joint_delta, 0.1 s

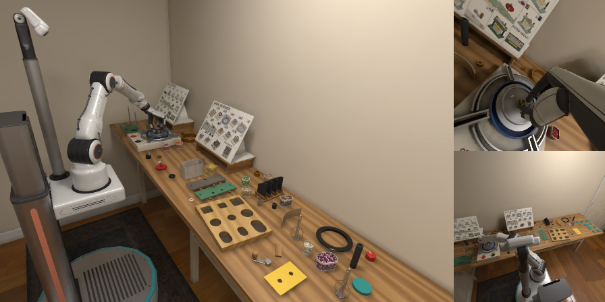R joints -51 34 84 -56 52 64, 583 494 94, 0 0 -100, 100 -1 0, 4, tips 27 50 175, 22 90 178, 9 62 106, -14 58 94, -30 55 85. Torso joints 530. Base. Camera -34 -1216 748, 54 73 -41, 82 -57 5

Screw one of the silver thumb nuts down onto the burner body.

R494485523495497513504t495494501i500500501m500500500r500500500l500500500 B500500500
